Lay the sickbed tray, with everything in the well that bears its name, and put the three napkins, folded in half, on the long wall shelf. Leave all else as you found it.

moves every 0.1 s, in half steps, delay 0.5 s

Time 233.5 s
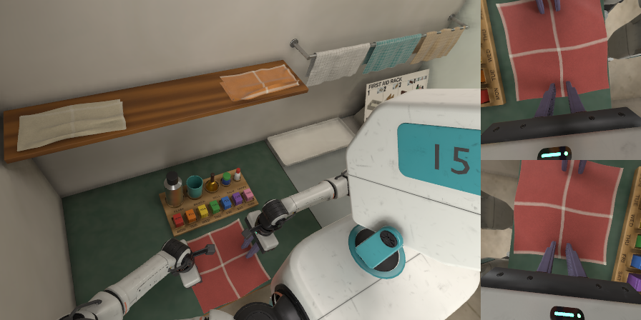C552 R536758345482598491455500589026e617688382 L493757324519598509544500410027e448652262

R501508503501500498495 L497504501500500500495
hold
hold
hold
hold
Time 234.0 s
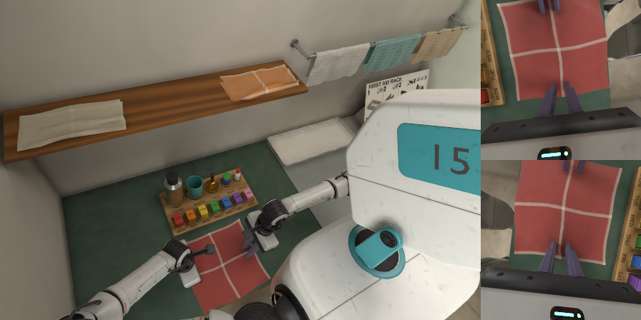C552 R536758345482598491455500589023e618688382 L494757324519598509544500410023e448652262

hold
R500506500500500500494 L497504501500500500495
hold
hold
hold
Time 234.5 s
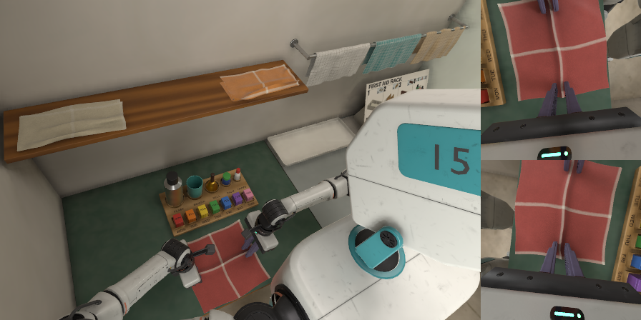C552 R536758345482598491455500589019e617688382 L494757324519598509544500410018e448652262

hold
hold
R501506503500500500496 L498504499500500500496
hold
L498502499500500500497
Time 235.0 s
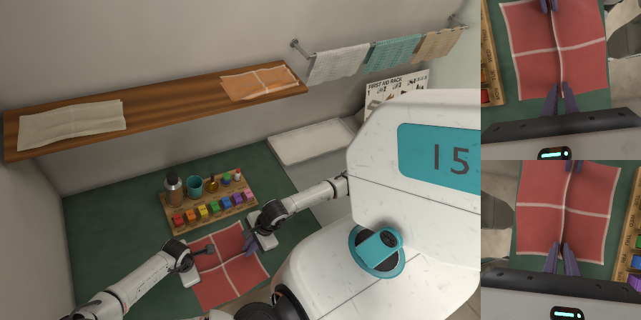C552 R536758345482598491455500589013e617688382 L493757324519598509544500410013e448652262

hold
R502506501500502500497
hold
R502506501500500500504
hold
R502506501500500500495 L500502500499500502495
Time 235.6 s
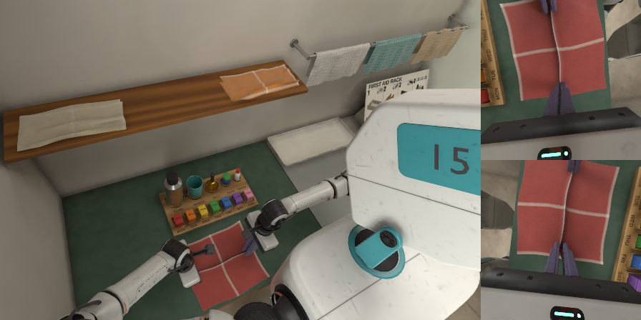C552 R536758345482598491455500589009e617688382 L493757324519598509544500410004e448652262

hold
hold
hold
hold
hold
hold
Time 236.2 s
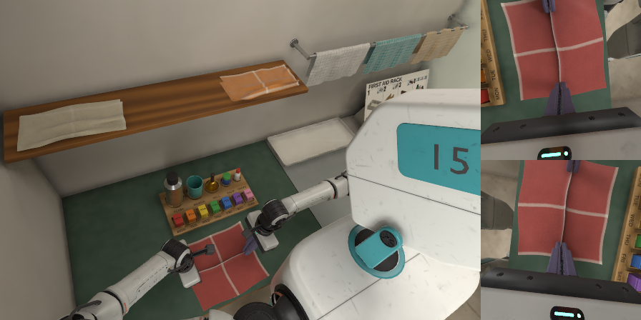C552 R536758345482598491455500589004e618688382 L493757324519598509544500410004e448652262

R500504500
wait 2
R502502501 L498498499
R502498501 L498494499
R500494500 L499492502
R500492500 L499492502
R500492500 L500494500
R502494501 L501494498
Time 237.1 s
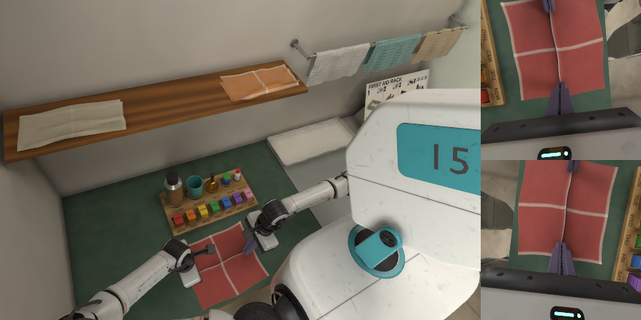C552 R536758345482598491455500589002e617688382 L493757324518598509544500410002e448652262

hold
hold
R500500500
hold
R500500500501500498536 L500500500500500500536
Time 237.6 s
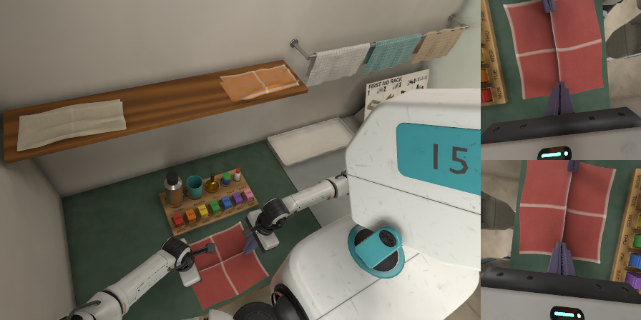C552 R536756345482598491455500589002e617688382 L493756324518598509544500410002e448652261

hold
hold
hold
hold
hold
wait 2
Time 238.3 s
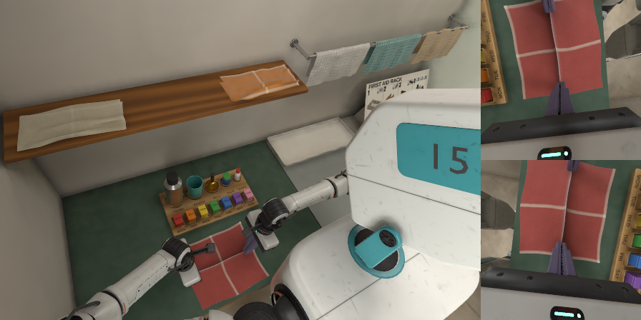C552 R536756345482598491455500589002e617688382 L493755324518598509544500410002e448651261

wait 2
R500504500 L500504500
R500506500 L500508500
R500508500 L500510500
R499510502 L500508500
R499510502 L498508499
R500506500 L497508501
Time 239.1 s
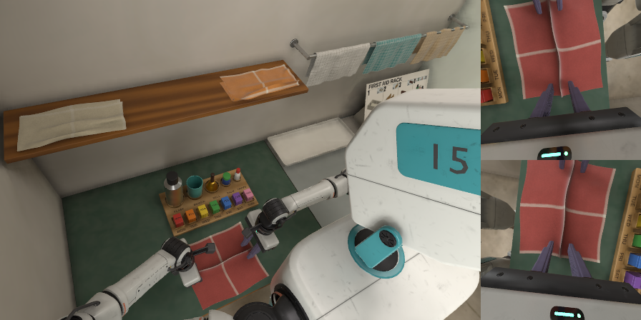C552 R536756345482598491455500589038e617688382 L493755324518598509544500410038e448651261

R500506500
hold
hold
R500506500500500500494 L499504502500500500494
hold
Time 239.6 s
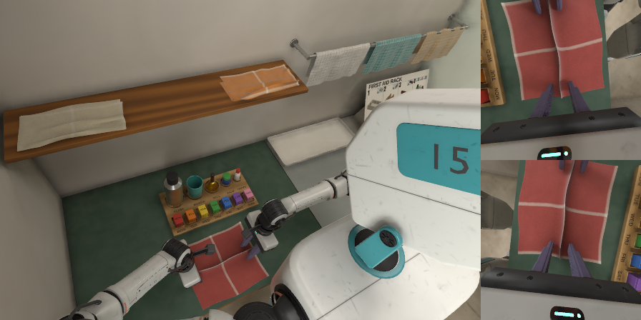C552 R536758345482598491455500589038e617688382 L493757324518598509544500410038e448652262

hold
hold
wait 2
R499506502500500500494 L499504502500500500494
hold
hold
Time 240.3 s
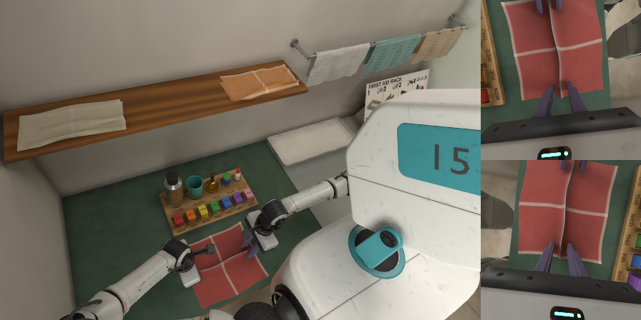C552 R536758345482598491455500589032e617688382 L493758324518598509544500410032e448652262

hold
R499506502500500500494 L499502502500500500494
hold
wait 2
R499506502500500500494 L500502500501500498495
hold
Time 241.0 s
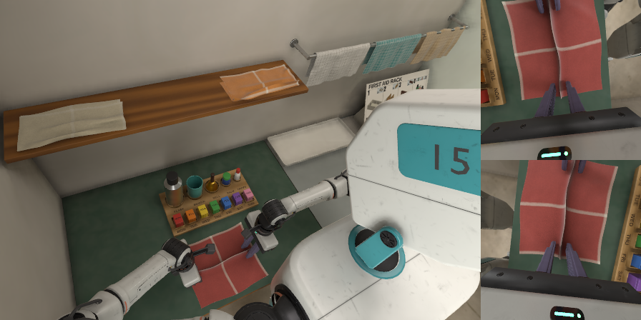C552 R536758345482598491455500589021e617688382 L493757324518598508544499410021e448652262

L498502499500500500500
hold
R500504500500500500494 L498502499500500500494
hold
L500502500
hold
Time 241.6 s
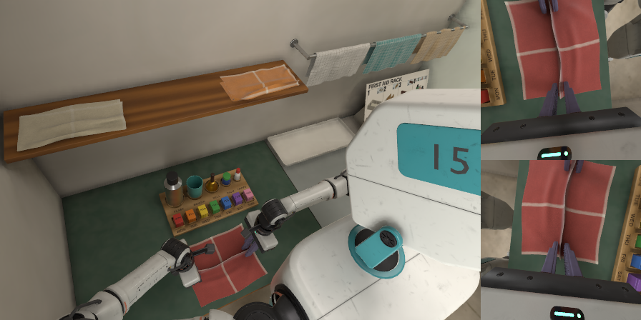C552 R536758345483598491455500589016e617688382 L493757324519598509544500410016e448652262

R500504500500500500497 L500502500500500500497
hold
hold
hold
R502504501500500500495 L500502500500500500495
hold
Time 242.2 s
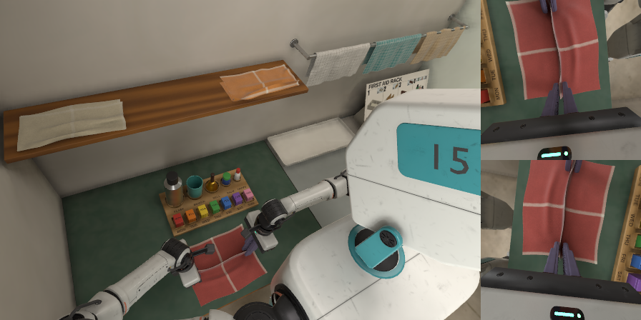C552 R536758345483598491455500589005e617688382 L493757324519598509544500410005e448652262

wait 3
L500500500
R500504500500500500500
hold
hold
R502500501 L499498502
R501496503 L501494503
R501494503 L502492501
R502492501 L500492500
R502492501 L499492502
R501492503 L501492503
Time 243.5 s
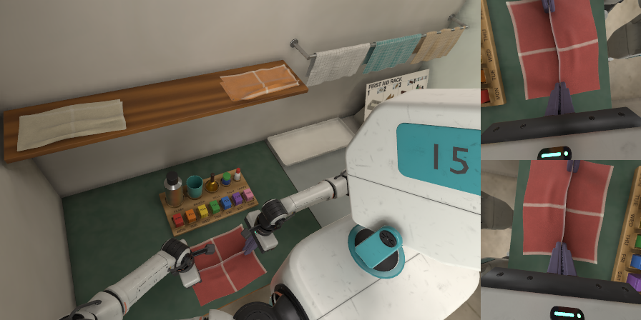C552 R536758345482598491455500589002e617688382 L493757324519598509544500410002e448652262

R501492503 L503492502
R502492501 L502492501
R502492501 L502492501
R501492503 L501492503
R501494503 L501492503
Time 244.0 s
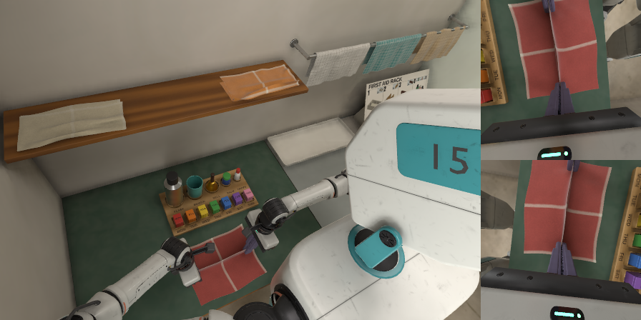C552 R536756346482598491455500589002e617688382 L493755324519598509544500410002e448652261

R502494501 L502492501
R502492501 L502494501
R501492503 L501494503
hold
R500500500
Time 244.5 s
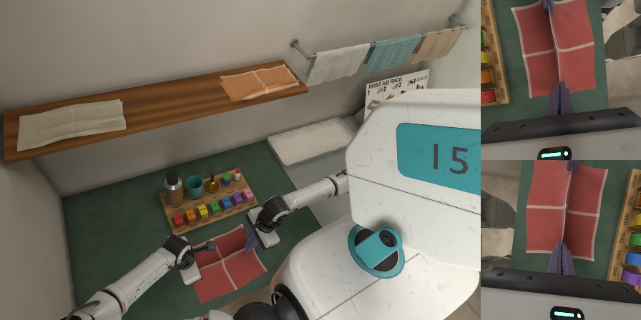C552 R536754346482598491455500589002e618687383 L494753325519598509544500410002e448651261

hold
hold
hold
R501494503 L501492503
R503484507 L501484505
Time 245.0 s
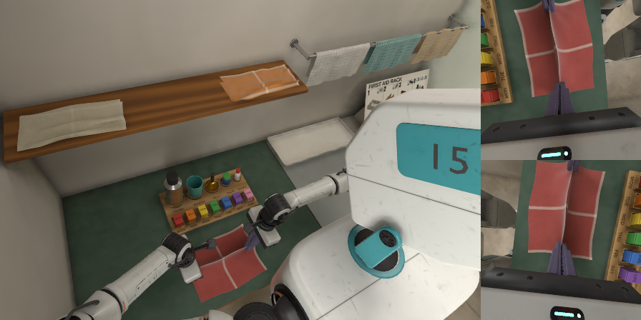C552 R537752347482598491455500589002e618686384 L494751325519598509544500410002e448650261

R503476511 L501476510
R503470514 L502470515
R502466515 L504466516
R502466515 L504466516
R505466515 L504466516
R504464516 L504464516
R504464516 L504464516e499482513
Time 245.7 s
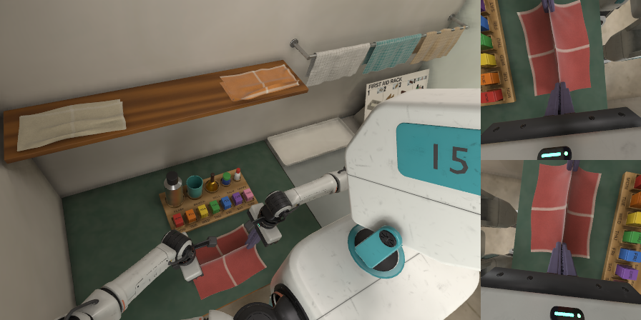C552 R537749348482598491455500589002e618684385 L494748326519598509544500410002e448650261

R504464516 L504466516
R502462515 L502464515
R502460515500502500500 L503462518
R502456520502502501500 L502458520
R501454522 L502454520502502501500
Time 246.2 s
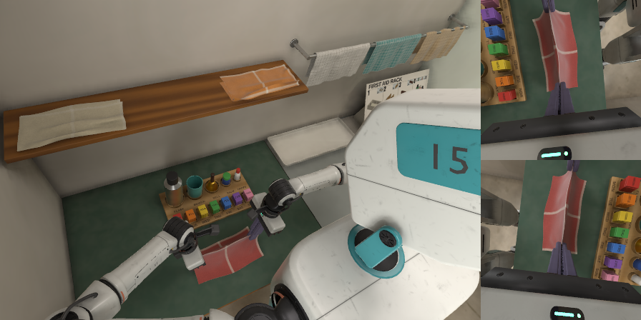C552 R538739352482598491455500589002e619680388 L495738331519598509544500410002e448647263

R498448522502500501500 L500448523503502502500
R497444524504500500500 L497444524503500502500
R496438526506500501500 L494438525503500502500
R493434526508500502500 L492432528505500503500
R491432527508500502500 L491428530508500502500
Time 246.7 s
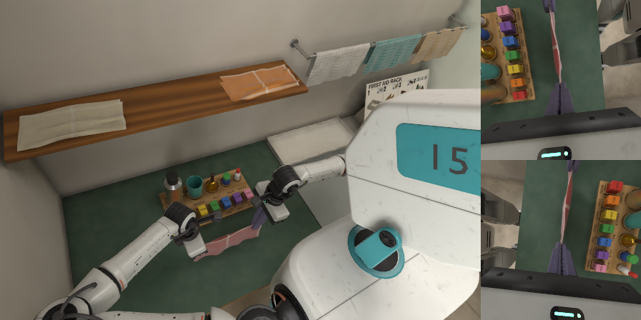C552 R539728357482598492456499590002e620674391 L496728336519598509544500410002e447643266

R488430530507500504500 L491426530510500503500e502470504
R490428531507500504500 L490426529509500505500e503466507
R492426528510500503500 L490428529507500504500
R491426527510500504500 L489430529507500504500
R490428529510500503500e501434510 L490428529510500503500
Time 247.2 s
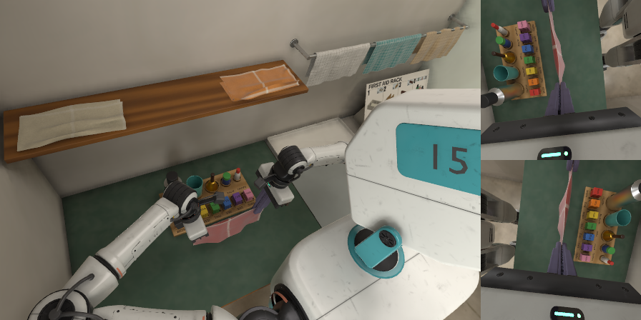C552 R537710365480598497456494590002e618663395 L495709344516598514544505410002e448637268

R488428530509500505500e499432506 L490428529510500503500
R488426530509500505500e503432502 L490428529510500506500
R489426529510500506500e504430500 L488428530512500507500
R488426530515500507500 L487426529513500506500
R487426529516500508500 L487424529515500507500
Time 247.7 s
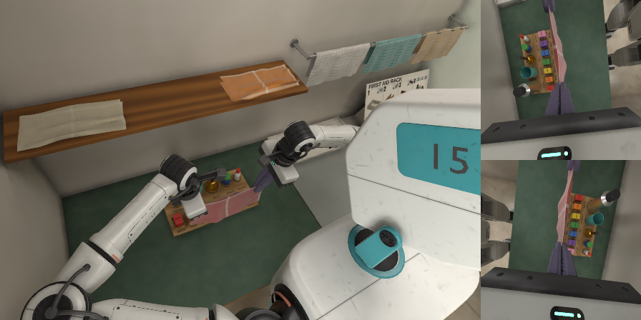C552 R535691372476597504456486589002e616653397 L492690351513597520543513411002e448630270

R485424528518500509500 L485426528516500508500
R484424530520500510500e498450492 L483426527520500510500
R481424528520500510500e503436488 L481424528522500511500
R479424527522500511500e504440486 L479424527522500511500
R481424528523500512500 L479424527523500512500
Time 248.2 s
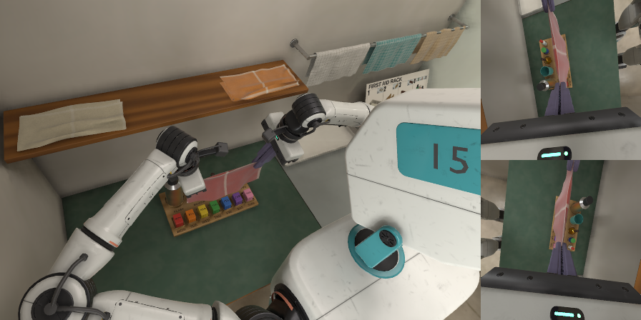C552 R532671380471595513457475587002e616634398 L489670359508595531542525413002e450623273

R479426527525500513500 L478424529525500513500
R479426527525502513500 L478426529526500511500e505484489
R475430529525502513500 L475430529526500511500
R471436532525500513500 L471436532525500513500
R468442537526500511500 L468444537523500512500
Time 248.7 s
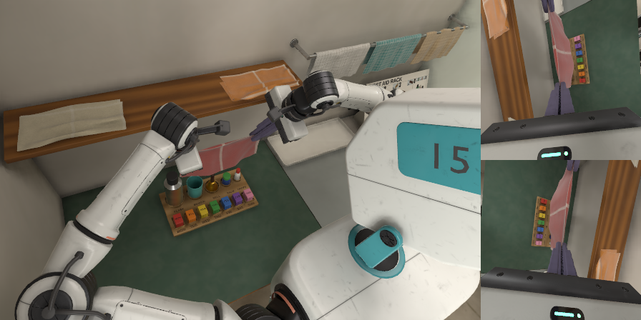C552 R527649388463588530460456580002e616619395 L484649367500588547539543419002e451617273

R466450540526500511500 L465450542524500510500
R461458544523500512500 L460458546526498511500
R455466547523500512500 L455466547525498513500
R452474552525500513500 L452474552523500512500
R450480556523500512500 L448482555524500510500
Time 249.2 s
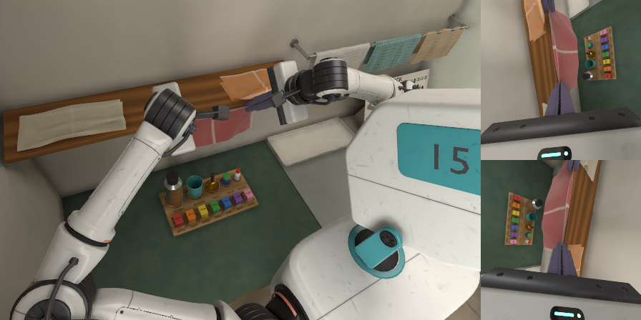C552 R520629396453574549467434568002e615610391 L477628375490574567532566432002e452614271

R450486556522498511500 L450488556522500511500e496514502
R453492554518498509500 L452492555518500509500
R458496554514500508500 L458494554516500508500
R460498553512500507500 L460500550513500506500
R463504550510500506500 L463502550510500503500
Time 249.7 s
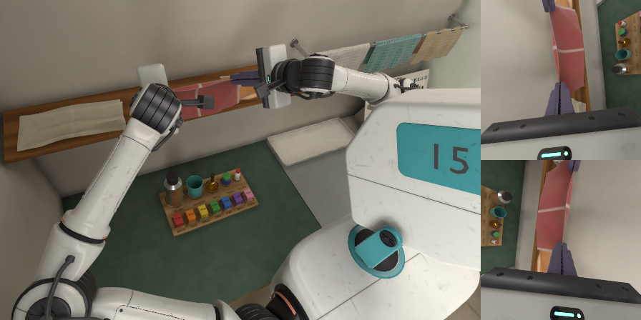C552 R508618409447555564476417550002e611609389 L466618388483556581524582448002e452616272

R466506547507500504500 L467506550507500504500
R471508548505500503500 L471508548507500504500
R473510544505500503500 L473506544
R475508537 L477506538503498502500
R481504531503500502500 L481504531503498502500
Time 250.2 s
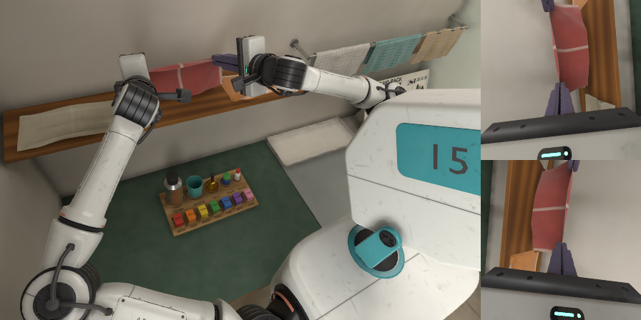C552 R495616424443540572482409537002e605612389 L453616403480541589518591463002e451620276

R486504522 L486504522
R492504514 L492502514503500499500
R496502507 L496500507
hold
hold
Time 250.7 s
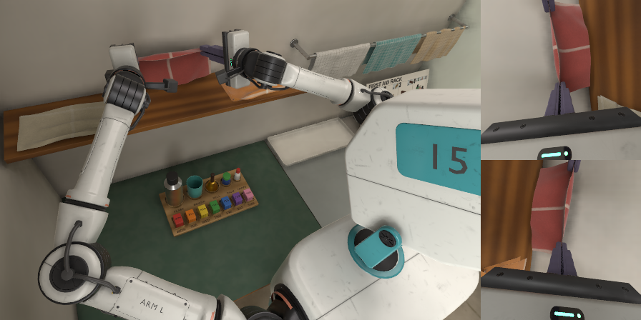C552 R487617437442535574485407532002e599616388 L444617416478536591515593467002e452622285

hold
hold
hold
hold
hold
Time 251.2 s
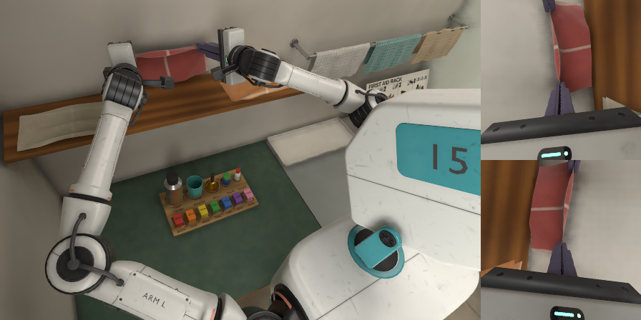C552 R485618440442534574485406531002e597617387 L442618419478534591515594469002e453623287

hold
hold
hold
hold
R499506502 L499506502
